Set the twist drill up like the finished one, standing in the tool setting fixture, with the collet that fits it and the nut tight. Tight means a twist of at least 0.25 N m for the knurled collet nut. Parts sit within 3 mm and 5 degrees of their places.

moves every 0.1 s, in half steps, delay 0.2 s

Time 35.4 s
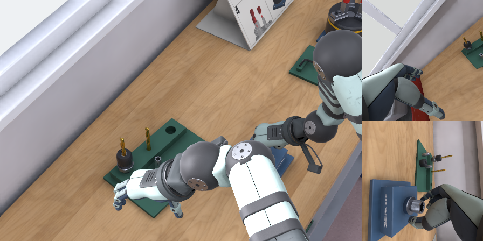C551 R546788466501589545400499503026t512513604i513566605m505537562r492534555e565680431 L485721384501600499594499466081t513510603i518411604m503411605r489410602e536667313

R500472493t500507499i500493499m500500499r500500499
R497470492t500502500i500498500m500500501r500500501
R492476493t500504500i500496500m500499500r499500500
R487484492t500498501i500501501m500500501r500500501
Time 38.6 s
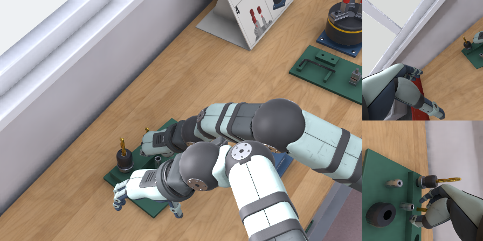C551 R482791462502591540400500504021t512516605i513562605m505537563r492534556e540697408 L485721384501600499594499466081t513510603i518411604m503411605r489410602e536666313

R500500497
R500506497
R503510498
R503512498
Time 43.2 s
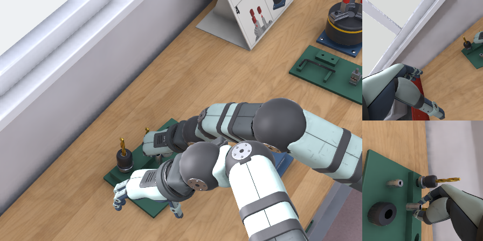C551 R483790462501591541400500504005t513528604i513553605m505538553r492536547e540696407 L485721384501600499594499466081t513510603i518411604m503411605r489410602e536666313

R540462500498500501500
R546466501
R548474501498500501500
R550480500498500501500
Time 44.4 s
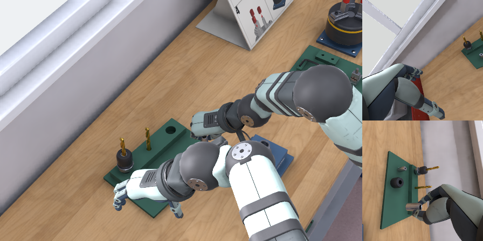C551 R512775463499592539400498504005t513528604i513553605m505538553r492536547e555677408 L485721384501600499594499466081t513510603i518411604m503411605r489410602e536666313

R557492502
R555494504
R555496504
R552498503t502510497i501490497
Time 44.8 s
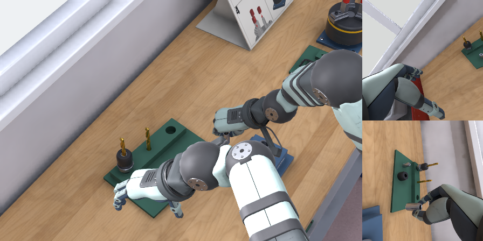C551 R524773464499592538400497504005t513528604i513553605m505538553r492536547e562672412 L485721384501600499594499466081t513510603i518411604m503411605r489410602e536667313

R547500502
R544502502
R541502502
R537502500
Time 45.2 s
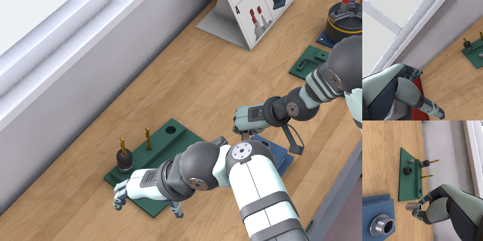C551 R535773465499592538400497504005t513528604i513553605m505538553r492536547e568670417 L485721384501600499594499466081t513510603i518411604m503411605r489410602e536667313

R530504497
R526502498
R520502497
R515502496
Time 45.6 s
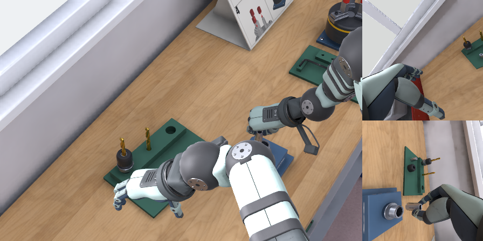C551 R543774466499592538400497504005t513528604i513553605m505538553r492536547e573669422 L485721384501600499594499466081t513510603i518411604m503411605r489410602e536667313

hold
R503498498
hold
hold
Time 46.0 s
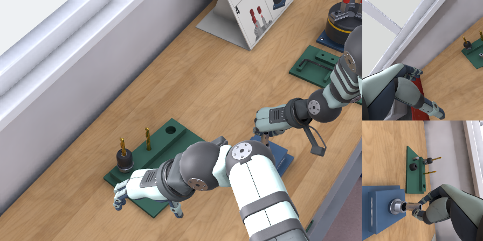C551 R546775466499593538400497504005t513528604i513553605m505538553r492536547e575669424 L485721384501600499594499466081t513510603i518411604m503411605r489410602e536667313

R502500499
R503502500
R504504499
R503504498
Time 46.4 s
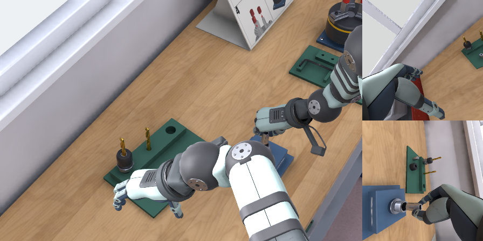C551 R546775466499593538400497504005t513528604i513553605m505538553r492536547e576669424 L485721384501600499594499466081t513510603i518411604m503411605r489410602e536667313

R502504496
R500506497
R500506497
R500506497
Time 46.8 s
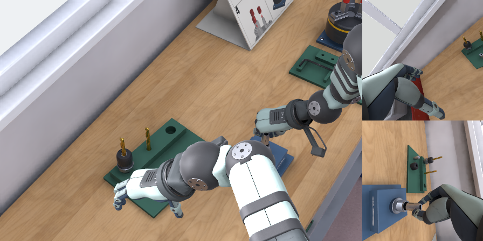C551 R546777466499592538400497504005t513528604i513553605m505538553r492536547e575670425 L485721384500600499594499466081t513510603i518411604m503411605r489410602e536667313

R502504499
R502504499
R502504499
R502506499
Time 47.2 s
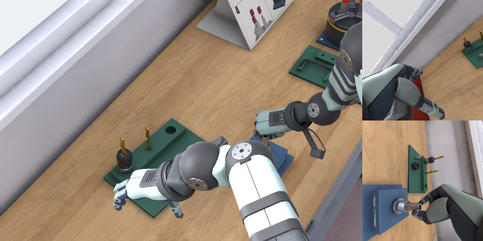C551 R546778466499593538400497504005t513528604i513553605m505538553r492536547e575671427 L485721384501600499594499466081t513510603i518411604m503411605r489410602e536667313

R503508498
R502506496t500510497
R502506496
R502506499
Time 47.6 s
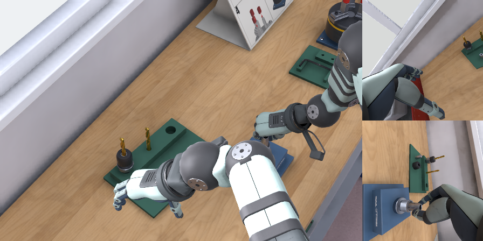C551 R546780466499593538400497504005t513528604i513553605m505538553r492536547e574672428 L485721384501600499594499466081t513510603i518411604m503411605r489410602e536667313

R502508499
R502508496
R502506496
hold
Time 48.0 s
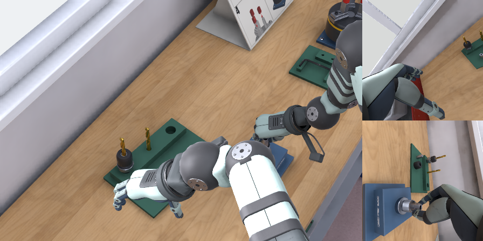C551 R546782466499592538400497504005t513528604i513553605m505538553r492536547e574673430 L485721384501600499594499466081t513510603i518411604m503411605r489410602e536667313

hold
R503498498
hold
hold
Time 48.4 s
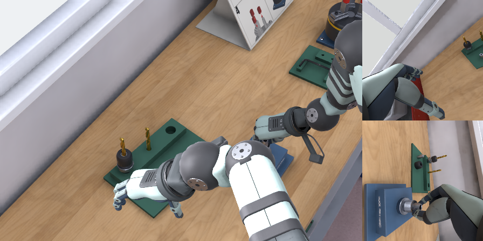C551 R546783466499593538400497504004t513528604i513553605m505538553r492536547e574674431 L485721384501600499594499466081t513510603i518411604m503411605r489410602e536667313

Rt500507498i501492498
Rt500502499i500497499
Rt500499500i500501500
hold
Rt500499500
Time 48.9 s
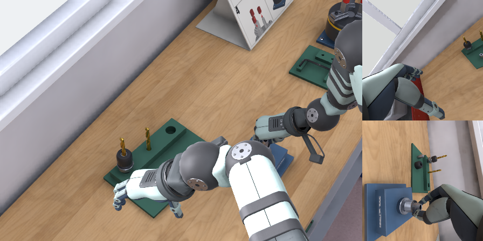C551 R546783466499593538400497504005t513528604i513553605m505538553r492536547e574674431 L485721384501600499594499466081t513510603i518411604m503411605r489410602e536667313

Rt500499500i500501500
Rt500497500i500503500
Rt500492500i500507500m500499503r500499502
Rt500491500i500507500m500500505r500499504
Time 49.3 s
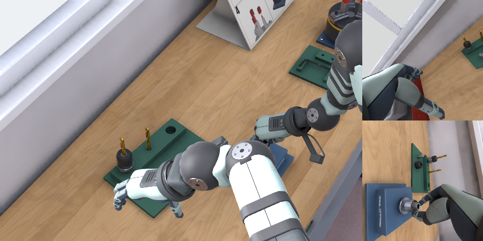C551 R546783466499593538400497504007t513527604i513555605m505538553r492536547e574674431 L485721384500600499594499466081t513510603i518411604m503411605r489410602e536667313

Rm500500505r500499505
Ri500501500m500500505r500499505
Rm500499504r500499504
Rm500499504
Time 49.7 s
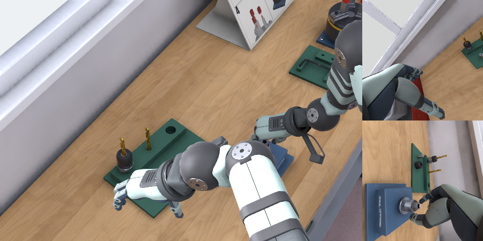C551 R546783466499593538400497504019t513518604i513562605m505538557r492534551e574674431 L485721384500600499594499466081t513510603i518411604m503411605r489410602e536667313

hold
hold
hold
R500490497t500496500i500503500
R500482497t500493500i500507500
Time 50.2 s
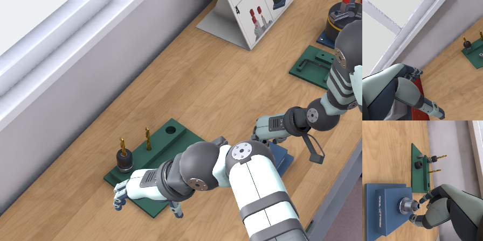C551 R546783466499593538400497504019t513517604i513562605m505536562r492533555e574674431 L485721384501600499594499466081t513510603i518411604m503411605r489410602e536667313

R498476494t500491500i500509500
R495476494i500507500
R488480494498502501500
R481488492496504501500
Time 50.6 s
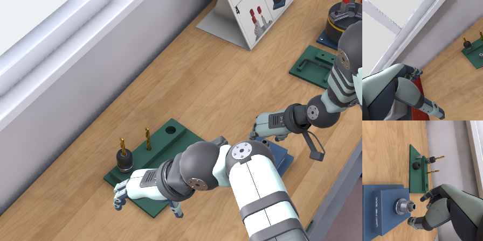C551 R546779466499593538400497504030t513510604i513569605m505536562r492533555e574672428 L485721384501600499594499466081t513510603i518411604m503411605r489410602e536667313

R468492491493506500500
R457492490488508501500
R449490488487510502500
R445490486484512502500
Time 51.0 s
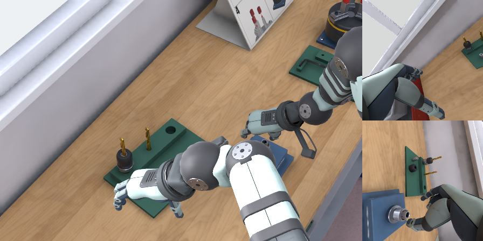C551 R540777465500594534400497508034t513508604i513571605m505536562r492533555e572671423 L485721384500600499594499466081t513510603i518411604m503411605r489410602e536667313

R445496486484512502500e464512472
R446500485487510502500
R448504487490508503500
R449508486488508501500
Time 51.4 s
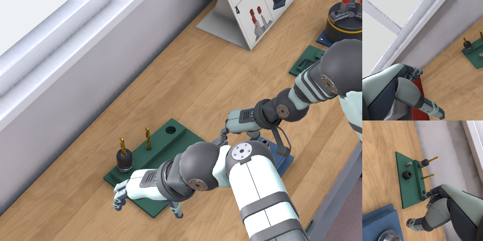C551 R528776462501597523401497516034t513508604i513571605m505536562r492533555e565672416 L485721384500600499594499466081t513510603i518411604m503411605r489410602e536667313

R448512487488510501500
R448514487490510503500
R449518486490508503500
R449520486490508503500
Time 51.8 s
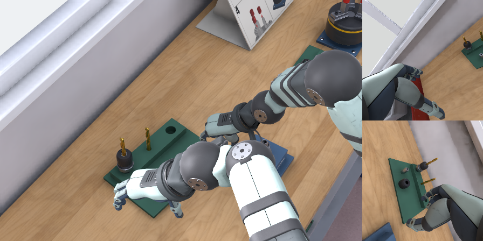C551 R517779459501599514403498523034t513508604i513571605m505536562r492533555e559675414 L485721384500600499594499466081t513510603i518411604m503411605r489410602e536667313

R452522486491508502500
R455522486491506502500
R457522490493506500500
R463522490494504502500
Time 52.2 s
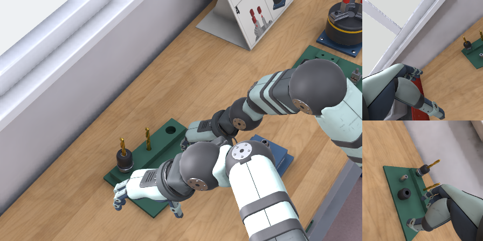C551 R506783457501600507404499529034t513508604i513571605m505536562r492533555e554680414 L485721384500600499594499466081t513510603i518411604m503411605r489410602e536667313

R468522491496504501500
R475522494496504501500
R478520494
R482518496498502501500
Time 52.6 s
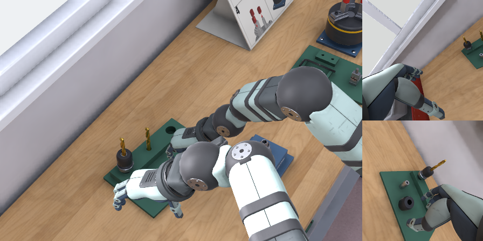C551 R498789455500600502405500532034t513508604i513571605m505536562r492533555e550686415 L485721384500600499594499466081t513510603i518411604m503411605r489410602e536667313

R485516494
R491510494498502501500
R496504495
R500500497
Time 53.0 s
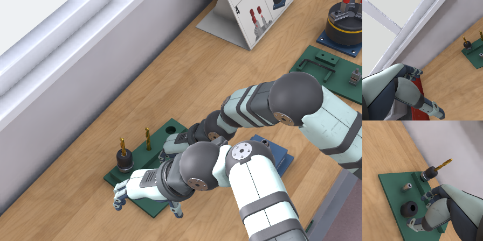C551 R494793454500600500406500534034t513508604i513571605m505536562r492533555e547690416 L485721384501600499594499466081t513510603i518411604m503411605r489410602e536667313

hold
hold
R502502499
R502508499
R500512497
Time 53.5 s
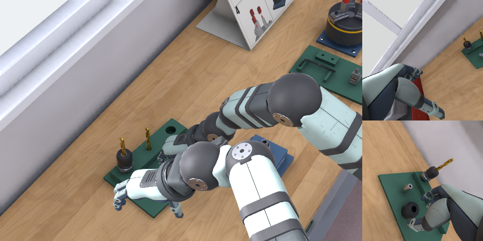C551 R493793454500600500406500534034t513508604i513571605m505536562r492533555e546691416 L485721384500600499594499466081t513510603i518411604m503411605r489410602e536667313

R500516497
R500518497
R499516498501498502500
R499512498
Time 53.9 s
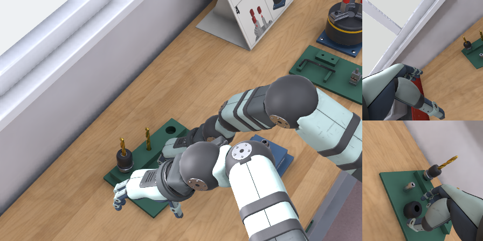C551 R493797454500600500406500534034t513508604i513571605m505536562r492533555e545693417 L485721384501600499594499466081t513510603i518411604m503411605r489410602e536667313

R502510499
R502504499
hold
hold
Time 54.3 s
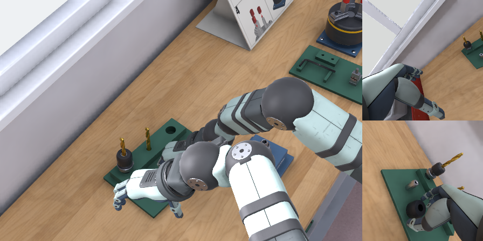C551 R493800454499600500406499533034t513508604i513571605m505536562r492533555e544695418 L485721384501600499594499466081t513510603i518411604m503411605r489410602e536667313

hold
Rt500504500i500497500
Rt500506500i500495500
hold
Rt500504500i500495500
Rt500504500i500495500
Ri500495500
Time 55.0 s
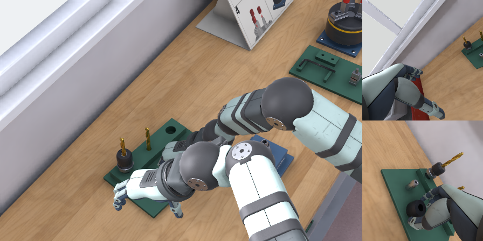C551 R493800454499600500406499533027t513512604i513567605m505536562r492533555e544695418 L485721384501600499594499466081t513510603i518411604m503411605r489410602e536667313

Rt500504500i500495500
Rt500499500i500495500
Rt500503499i500496499
Rt500508499i501492499m500500498r500501499
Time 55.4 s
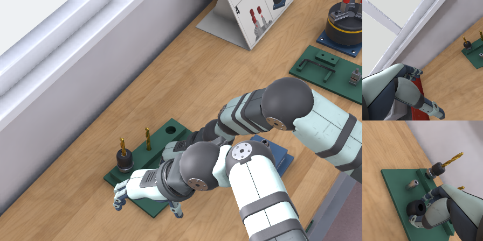C551 R493800454499600500406499533022t513515605i513562606m505536562r492533555e544695418 L485721384500600499594499466081t513510603i518411604m503411605r489410602e536667313

Rt501513498i501490498m500500497r500500497
hold
Rt501513498i501488498m500500497r500500498
Rm500500497r500500498
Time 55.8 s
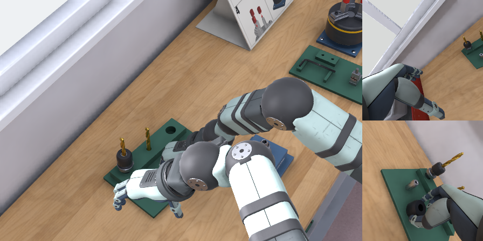C551 R493800454499600500406499533020t513516604i513561605m505536560r492534553e544695418 L485721384501600499594499466081t513510603i518411604m503411605r489410602e536667313

Rr500500498
Ri502488497m500500497r500500498
hold
Rm500500497r500500498
hold
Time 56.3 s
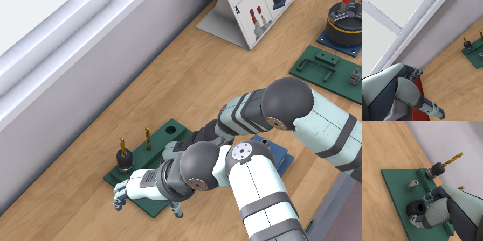C551 R493800454499600501406499533020t513516604i513560606m506536557r492534550e544695418 L485721384500600499594499466081t513510603i518411604m503411605r489410602e536667313

R502494499
R503488498m500501499r500501499
R504482499
R504476499
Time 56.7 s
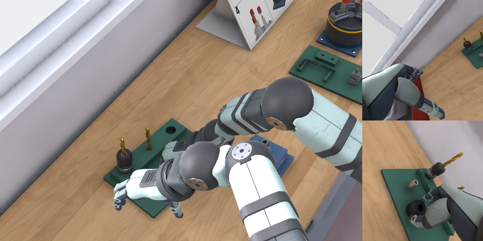C551 R493799454499600500406499533020t513516604i513560605m506537554r492534548e544695418 L485721384501600499594499466081t513510603i518411604m503411605r489410602e536667313

R506472498
R509470498r500501499
R510470500
R514470499
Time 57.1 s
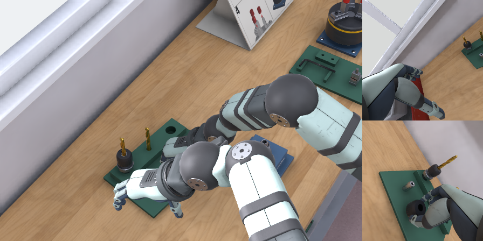C551 R494795454499600500406499533021t513516604i513560605m506537553r492535548e546692417 L485721384501600499594499466081t513510603i518411604m503411605r489410602e536667313

R521470502
R527468502
R534468505
R540468507
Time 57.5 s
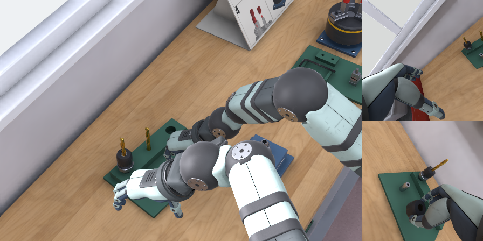C551 R497789455499600501406499533021t513516604i513560605m506537553r492536547e549687417 L485721384501600499594499466081t513510603i518411604m503411605r489410602e536667313

R546468508
R546470508
R546472508
R544474509
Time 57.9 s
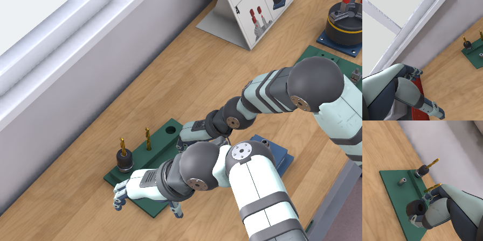C551 R505783457499600501406499533021t513516604i513560605m506537553r492536547e555681417 L485721384501600499594499466081t513510603i518411604m503411605r489410602e536667313

R546476508
R548478507
R549480508
R550480510
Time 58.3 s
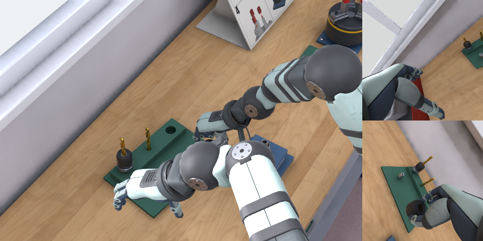C551 R514778459499600501406499533021t513516604i513560605m506537553r492536547e561676418 L485721384501600499594499466081t513510603i518411604m503411605r489410602e536667313

R550480510
R550482510e522488503
R549484508
R548488507
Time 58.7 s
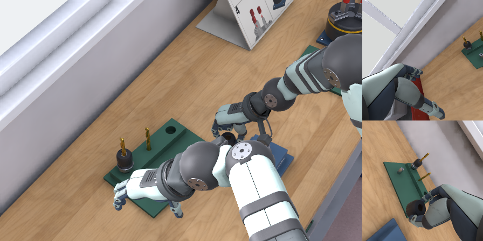C551 R525774462499600501406499533020t513516604i513560605m506537553r492536547e568672420 L485721384501600499594499466081t513510603i518411604m503411605r489410602e536667313

R545490506
R542494506
R542498506
R544502505
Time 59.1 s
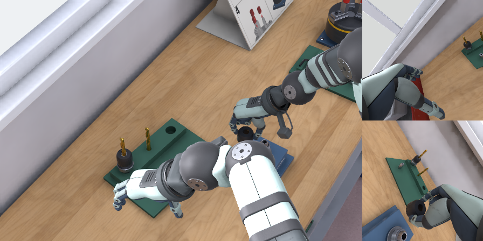C551 R534772464499600501406499533020t513516604i513560605m506537553r492536547e573669421 L485721384501600499594499466081t513510603i518411604m503411605r489410602e536667313

R538506504
R530512503
R521514502
R512516499
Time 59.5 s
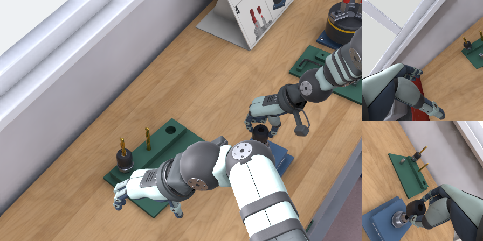C551 R543773465499600501406499533020t513516604i513560605m506537553r492536547e578669425 L485721384501600499594499466081t513510603i518411604m503411605r489410602e536667313

R503516498
R500516497
R500510497
R500504497
